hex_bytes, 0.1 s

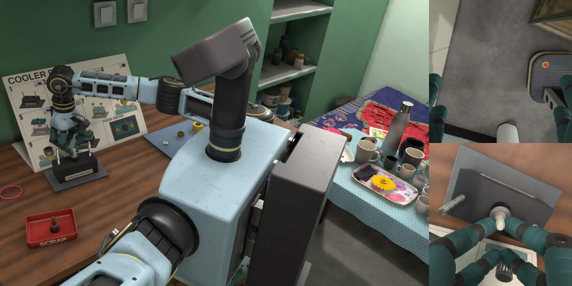R -365 713 995, 0 100 0, -50 0 -87, 4, tips 18 -10 131, 19 10 131, -19 6 131, -19 -6 130. L -400 590 313, 0 100 0, 44 0 90, 112, tips 19 66 131, 19 -66 131, -19 -66 131, -19 66 131. Base. Camera 811, 6 55 84, 99 -11 0

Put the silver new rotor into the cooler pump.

80680081B800800800FF9800800800800800800800800800800800800800800800800800800000800800800800800800800800800800800800800800800
